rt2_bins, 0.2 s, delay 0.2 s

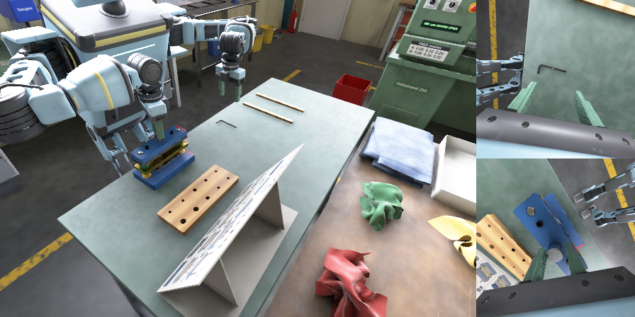R 374 -115 166, 0 0 -100, -95 32 0, 35. L 373 252 151, 0 0 -100, 100 5 0, 70. Base. Camera 975 -494 660, -44 60 -67, 78 62 4

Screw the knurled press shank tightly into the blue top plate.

0 128 128 128 128 128 107 255 128 128 128 128 128 128 93 128 128 128
